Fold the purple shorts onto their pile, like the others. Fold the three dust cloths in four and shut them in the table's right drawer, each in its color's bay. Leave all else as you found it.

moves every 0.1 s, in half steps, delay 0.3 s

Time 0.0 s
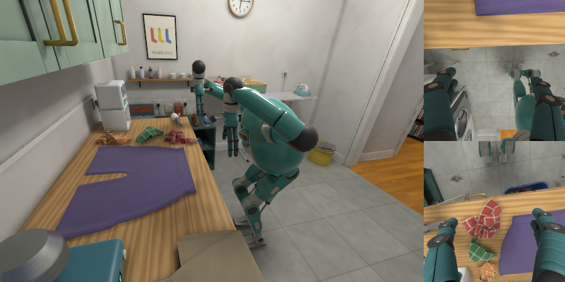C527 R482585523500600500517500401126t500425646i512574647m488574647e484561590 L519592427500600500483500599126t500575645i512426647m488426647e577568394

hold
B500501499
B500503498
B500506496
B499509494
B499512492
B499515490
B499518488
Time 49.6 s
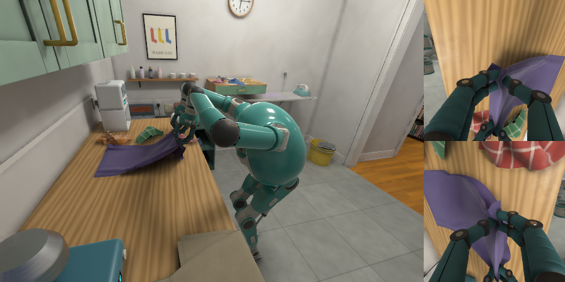C527 R458605489470595492592531524000t500496643i512510644m488510645e468567566 L469605456471595492408470476002t500521644i512502645m488502644e515564394

hold
hold
hold
hold
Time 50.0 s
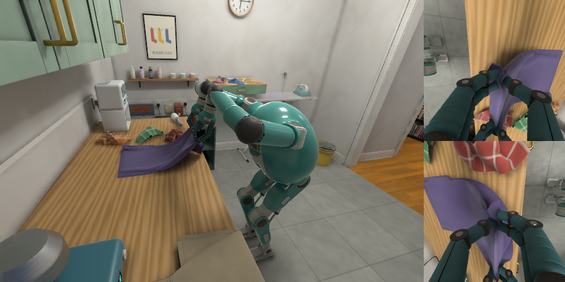C527 R477604494469595492592532524000t500496643i512510644m488510645e486567570 L488604461471595492408469476002t500521644i512502645m488502644e532564398

hold
hold
hold
R498500500500500500500 L498500500
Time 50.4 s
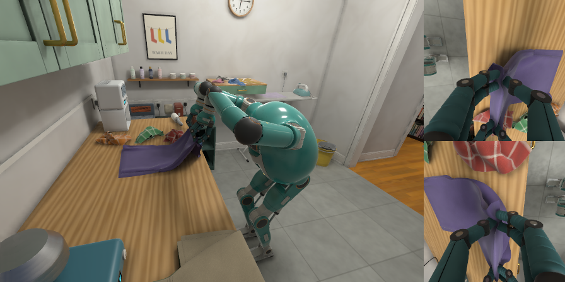C527 R475605493470595492592531524000t500496643i512510644m488510645e485567570 L486605461471595492408470476002t500521644i512502645m488502644e532564398

R502500500 L502500500
R506508501500500498500 L508508501500500498500
R510518502501500496500 L512516502501500496500
R514526503501500492500 L515524505501500494500
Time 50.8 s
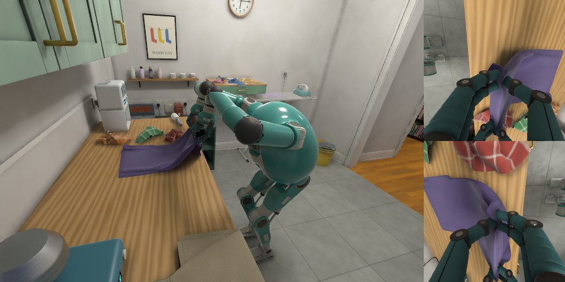C527 R475605493469595492592532524000t500496643i512510644m488510645e485567570 L486605461471595492408470476002t500521644i512502645m488502644e532564398

R518530503503500493500 L517530505503500493500
R518536501504500491500 L519534506503500493500
R516540501502500490500 L517538505502500490500
R514542503502500490500 L513544505502500490500
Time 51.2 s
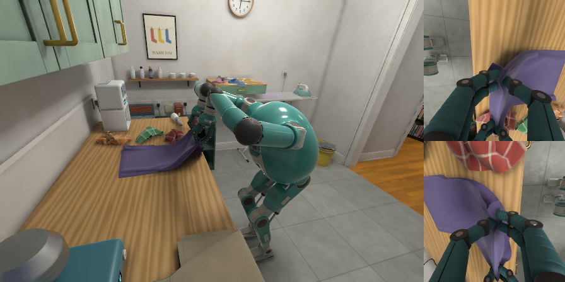C527 R477608494472596493593529524000t500496643i512510644m488510645e485568570 L489608462474596492407473476002t500521644i512502645m488502644e531566398

R511546504502500488500 L511548504504500491500i500519489
R510546502502500488500 L512548502504500489500
R508546501502500490500 L510546502504500489500
R504542501502500490500 L508542501501500492500
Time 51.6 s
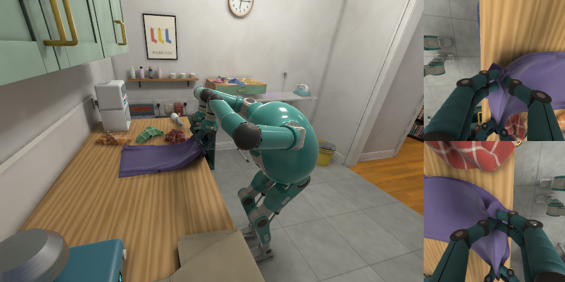C527 R481617494479598495594522525000t500496643i512510644m488510645e484573570 L493616463480598494405479475002t500521644i512502645m488502644e530570397

R504538501504500491500 L504540501501500492500
R502532500503500493500e498510500 L502534500503500493500
R500526500501500496500 L502526498
R500514500500500498500 L502514498500500498500
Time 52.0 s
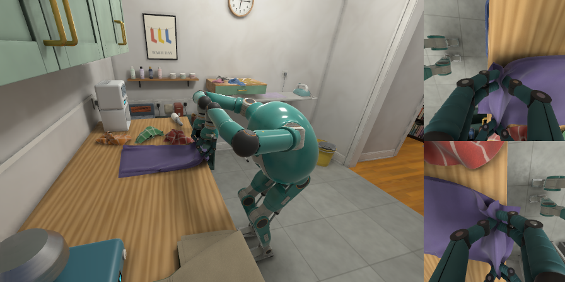C527 R483627495487599496596513525000t500496643i512510644m488510645e482579570 L495627463488599496404487475002t500521644i512502645m488502644e529576396

hold
hold
R500502500 L498500500
hold
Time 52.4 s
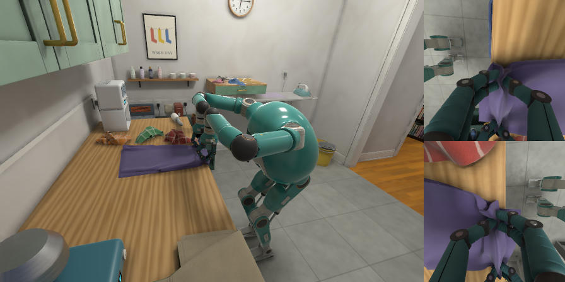C527 R483632495491600498596509525000t500496643i512510644m488510645e482581570 L496632463491600498404491475002t500521644i512502645m488502644e529579396

Rt500511493i500493497m500491496 Lt500483493i500507495m500505496
Rt500486501i500512502m500511501 Lt500502500i500481502m500480503
Rt500469502i500527502m500526501 Lt500517501i500468502m500467503
Rt500468503i500530502m500529501 Lt500522502i500462501m500462501
Rt500473501i500520500 Lt500518501i500471499
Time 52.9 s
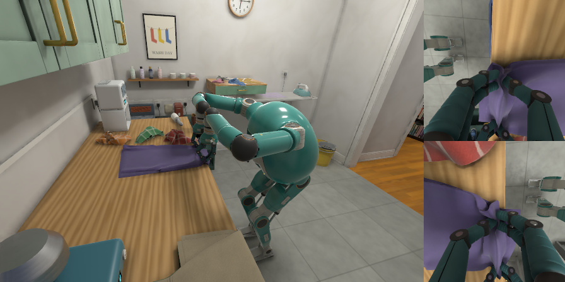C527 R483632495491600498596509526000t500495643i512511645m488510645e482581570 L496632463492600498404491475004t500521644i512500645m488500645e529580396

Rt500487500 Lt500508500i500485499m500486499
Rt500495500i500502500 Lt500502500i500495500
hold
hold
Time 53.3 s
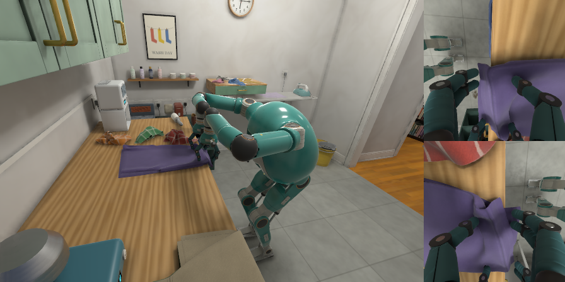C527 R483633495491600498596509526062t500460646i512539646m488539646e482581570 L496632463492600498404491475063t500541645i512461646m488461646e529580396

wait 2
R502492500497500504500 L502492500499500504500
R504482503496500509500 L502484500498500510500
R506472503495500515500 L504476499495500515500
R509468506494500519500 L506472499494500519500
R513466509494500521500 L508468500494500521500e509472498
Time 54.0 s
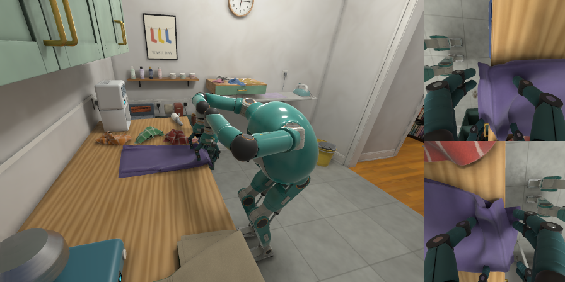C527 R484632495490599497596510525064t500459646i512540647m488540646e482581570 L496632463491600497404490475064t500541645i512460647m488460646e529579396

R515468509496500524500 L510468500494500523500e511468498
R519470510496500522500 L510470500494500521500
R520474510494500519500 L512472500494500519500
R517476507495500517500 L510474502497500518500
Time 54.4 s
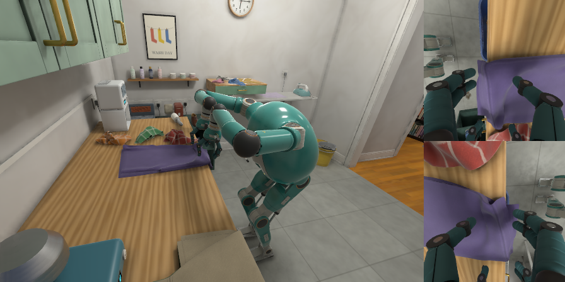C527 R485625496477597493594524525064t500459646i512540647m488540646e483576573 L497626463477597494406476475064t500541645i512460647m488460646e531574395

R515484507498500512500 L510484502498500512500
R509492504499500506500 L506492501499500506500
hold
hold
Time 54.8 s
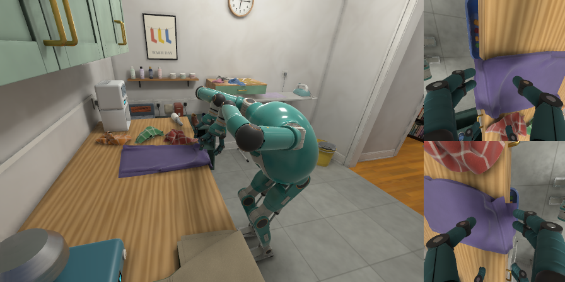C527 R489619498462592489589540523064t500459646i512540647m488540646e484572573 L499619463462592490411461476064t500541645i512460647m488460646e532569395

hold
hold
B496500500
B485500500
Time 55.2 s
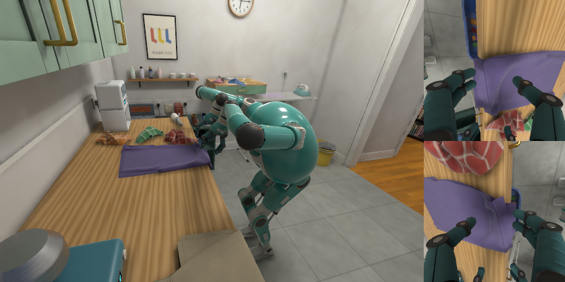C527 R490618498459591489588542523064t500459646i512540647m488540646e485571573 L499618463459591490412458477064t500541645i512460647m488460646e533568395

B470500500
L508496501 B457500500
B448500500
B445500500
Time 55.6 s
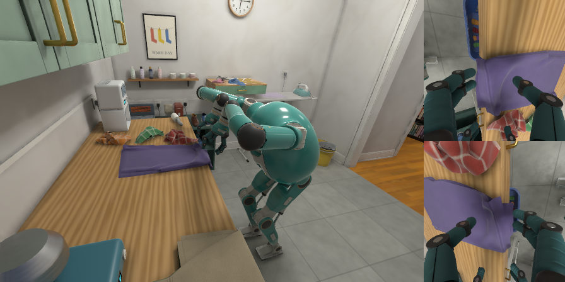C527 R493619499460591489588542523064t500459646i512540647m488540646e487571574 L502619464460591490412459477064t500541645i512460647m488460646e535568396

B449500500
B458500500
B471500500
B487500500
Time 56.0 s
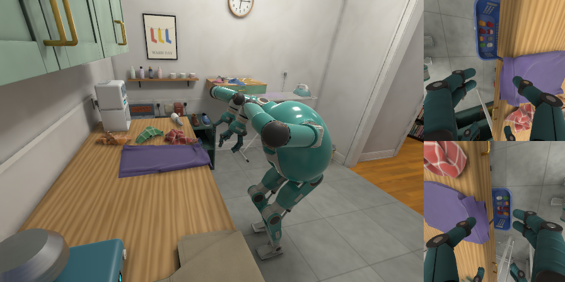C527 R519618506459591489588542523064t500459646i512540647m488540646e513571581 L528618471459591490412458477064t500541645i512460647m488460646e561568403

hold
hold
hold
hold
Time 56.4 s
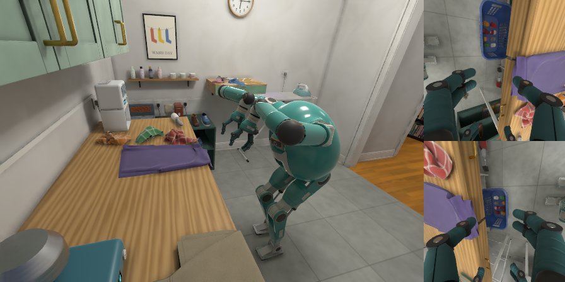C527 R527618508459590489587543523064t500459646i512540647m488540646e521571583 L536618473459591490412458477064t500541645i512460647m488460646e569568405

hold
hold
hold
R496502499500500502500 L496502499499500504500
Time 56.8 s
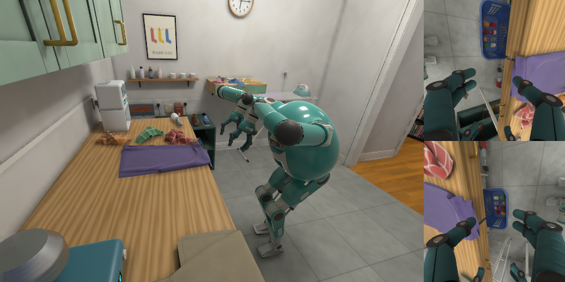C527 R526618508459591489588542523064t500459646i512540647m488540646e520571583 L535618473459591490412458477064t500541645i512460647m488460646e568568404

R494502499499500504500 L494504499498500510500
R490504498499500504500 L492508499496500511500
R489504496499500506500 L490510498495500513500
R487504495499500506500 L488512500497500516500
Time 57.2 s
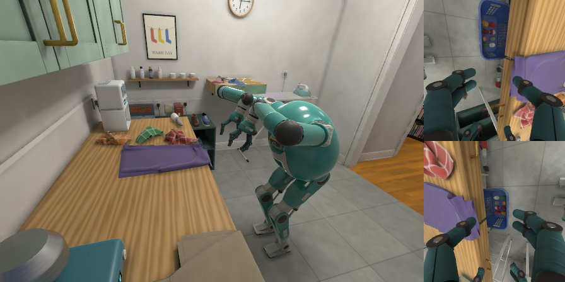C527 R525618508458590489587544523064t500459646i512540647m488540646e520571583 L534619473456589489414455477064t500541645i512460647m488460646e568569405

R487506495497500506500 L488512500497500518500
R484506497497500507500 L488514500494500519500
R482506497498500510500 L486514499494500521500
R481506494498500510500 L484516497494500521500
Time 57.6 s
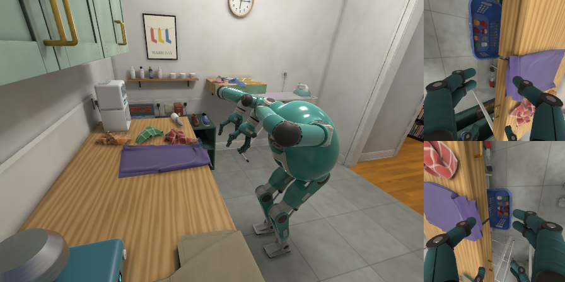C527 R523619507455588488585547523064t500459646i512540647m488540646e520572583 L532620472448584487419446478064t500541645i512460647m488460646e568570405

R481508494498500510500 L482516497494500523500
R481508494496500509500 L482518497493500525500
R479508494496500509500 L482520497493500525500
R479508494498500510500 L484520497493500525500
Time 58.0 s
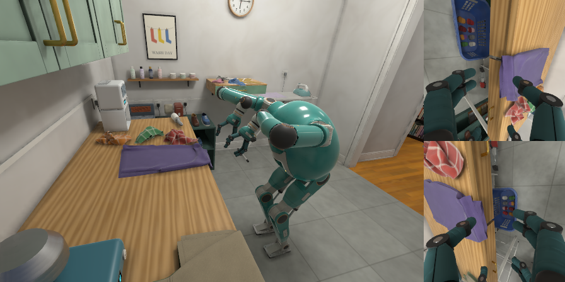C527 R518621506449585486582553522064t500459646i512540647m488540646e520573583 L528624472435574483428433481064t500541645i512460647m488460646e565573407

R479508494498500512500 L482520497493498527500e483504523
R477508494498500512500 L482520497493500527500e484492532
R479508494496500509500 L482520499493500527500e481492533
R479510494496500509500 L484522497493500525500e481502535
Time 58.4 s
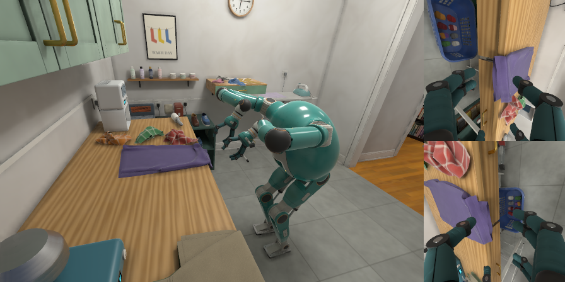C527 R514622504443581485578559521064t500459646i512540647m488540646e519575583 L524628471422559479443420485064t500541645i512460647m488460646e562578409

R479506494498500512500 L484518497493500525500e480500539
R481510494498500510500 L484524497494500523500e478504539
R480510496498500510500 L484522497494500523500e478502543
R480504496496500509500 L486516497494500523500e479488559
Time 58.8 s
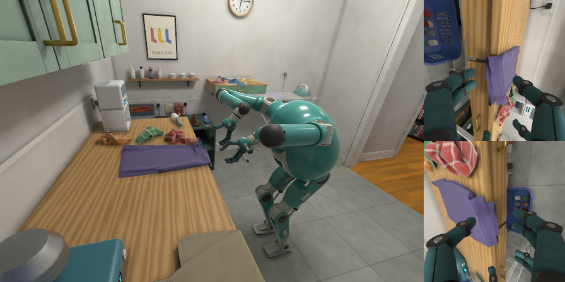C527 R509624503436575483573566519064t500459646i512540647m488540646e519577583 L520631470412541477461409489064t500541645i512460647m488460646e558577416

R483504495496500509500 L488516498494500521500e478476573
R485506495499500508500 L488518498494500519500e479476577
R486512497499500506500 L490520498495498517500e482492574
R485502495497500507500 L490512498497498516500e487492567
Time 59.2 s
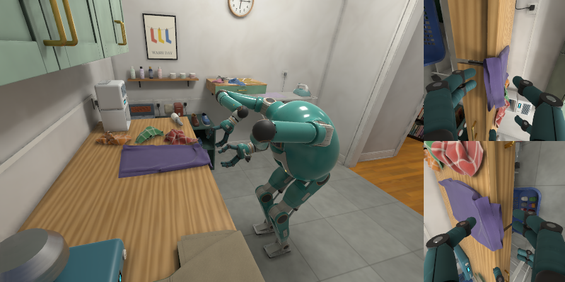C527 R504625502431570482568571518064t500459646i512540647m488540646e519579583 L517635470406523475478403494064t500541645i512460647m488460646e553576426

R488506498499500506500 L492514499497498514500e490496565
R490504498499500506500 L492512499496500511500e494496564
R492502499 L494510499496500509500e496494562
R494502497 L496504499e500494541
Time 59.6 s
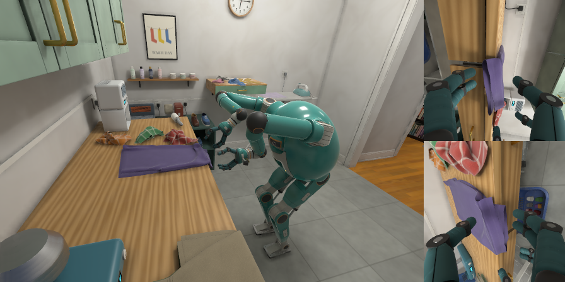C527 R501627501428566481564575517064t500459646i512540647m488540646e518581582 L514639469404510474491400497064t500541645i512460647m488460646e549573443

hold
hold
hold
Rt500510500i500511500m500511501
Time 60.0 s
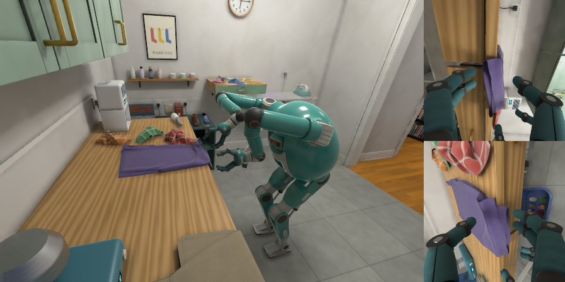C527 R499627501426565481562576516064t500459646i512540647m488540646e518582582 L513640469403503474497400499064t500541645i512460647m488460646e549572455

Rt500516502i500514500m500514501
Rt500515502m500512500
Rt500516501
Rt500518498
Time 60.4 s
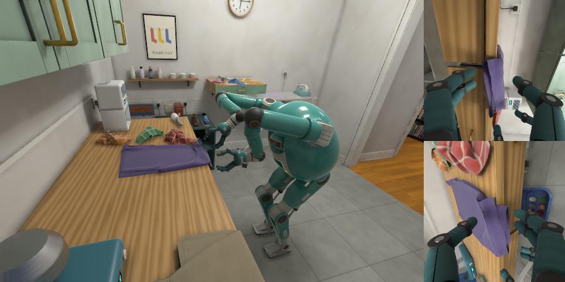C527 R499627501426565481562576516064t500464646i512545647m488546647e518582582 L513640469403504474496400499064t500541645i512460647m488460646e549572455

Rt500515498
Ri500501500
hold
hold
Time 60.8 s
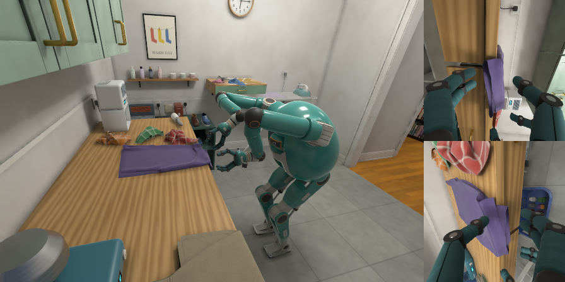C527 R499627501426565481562576516051t500485647i512553647m488554647e518582582 L513640469403504474496400499064t500541645i512460647m488460646e549572455

R492500500 L494502499t500504500i500496500m500496500
R484500499 L488502498t500506500i500494500m500494500
R478502496 L484504497
R474504495500500502500 L480504496
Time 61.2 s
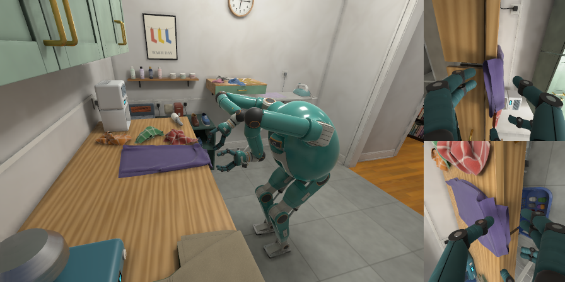C527 R499627501426565481562576516046t500491646i512554647m488554647e518582582 L513640469403504474496400499064t500541645i512460647m488460646e549572455

R471508494 L476504496
R471512494 L476502496
R471516492 L477500494
R473518491 L477500494
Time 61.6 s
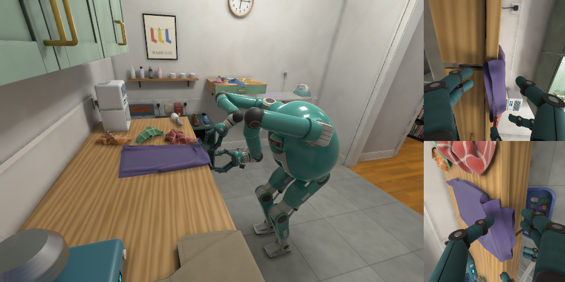C527 R493628500426564481562577516046t500491646i512554647m488554647e518583583 L508641468403504474496400499075t500547645i512454647m488454646e549572454

R483520495500498500500 L477500494
R492522499 L478500496e502494502
R496522501 L484500497
R498518500 L488498498
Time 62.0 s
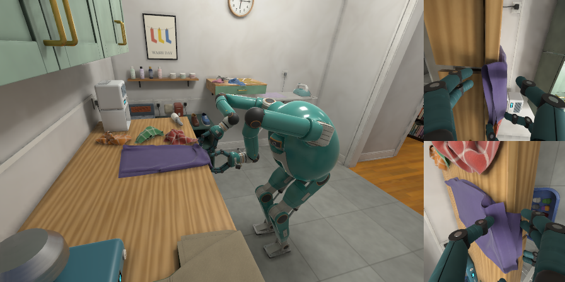C527 R488632498426564481562577516046t500491646i512554647m488554647e518585582 L504641467404504474496400499076t500547645i512454647m488454646e549571453

L493500497
hold
L500500500500500502500
hold
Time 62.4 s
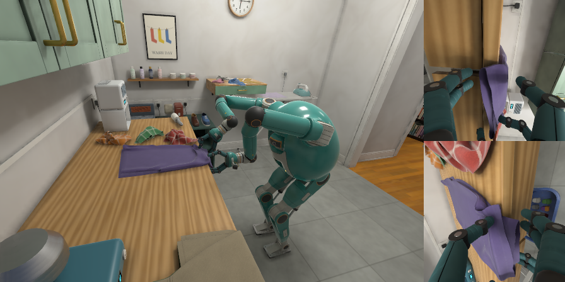C527 R487636498426564480562577517046t500491646i512554647m488554647e518587582 L500641466403504474496400499076t500547645i512454647m488454646e549570453

R500502500
hold
R500506500
R500508500
R502508500
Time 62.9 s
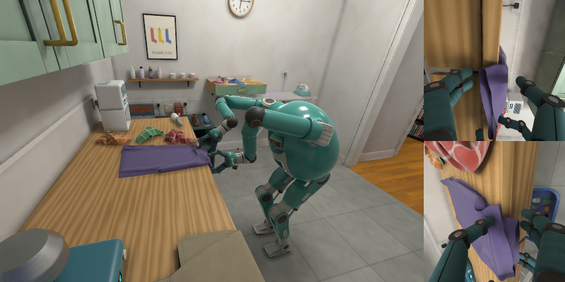C527 R487636498426564480562577517046t500491646i512554647m488554647e518588582 L500641466403503474497400499076t500547645i512454647m488454646e549571453

hold
R504504499
R509504498
R511504496
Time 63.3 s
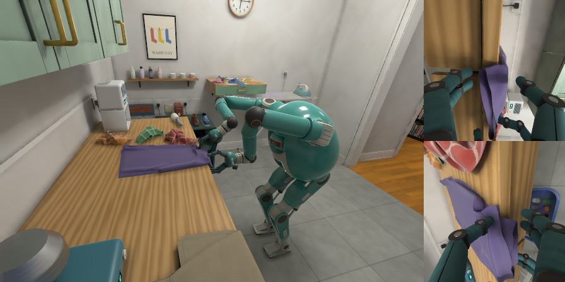C527 R487637498426564480562577517047t500491646i512554647m488554647e518588582 L500641466403503474497400499076t500547645i512454647m488454646e549571453

R513502496
R513502496t500502499
R511502496
R511504496
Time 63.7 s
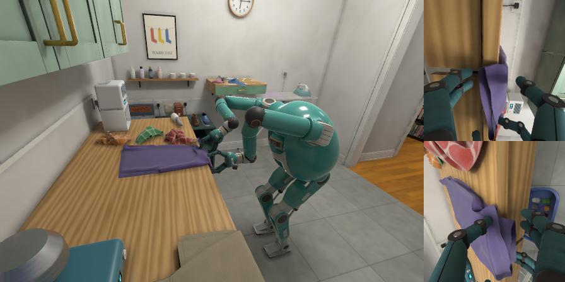C527 R489637498426564480562577517048t500489646i512554647m488554647e518589582 L500641466403503474497400499076t500547645i512454647m488454646e549571453

R511504498
R511506498
R511508498
R509508498
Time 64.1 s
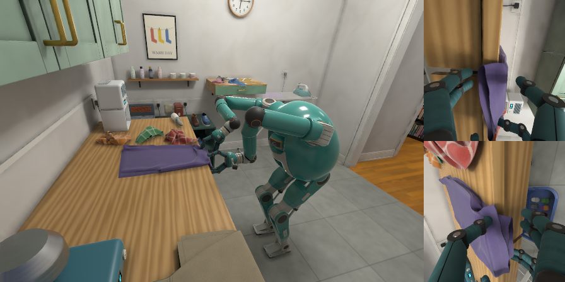C527 R491637497426564480562577517049t500488646i512554647m488554647e517589580 L500641466403503474497400499076t500547645i512454647m488454646e549571453

R509510498
hold
hold
hold
